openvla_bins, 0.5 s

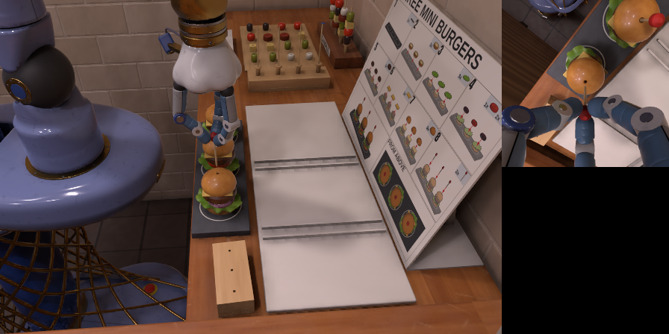R -56 -50 628, 2 76 65, 97 -17 16, 7, tips 0 -12 146, 10 5 146, -10 5 146. Base. Camera 1435, -2 -76 -65

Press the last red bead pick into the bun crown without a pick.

129 137 136 128 128 128 0 128 128 128 128 128 128 128 128 128 128 128 128
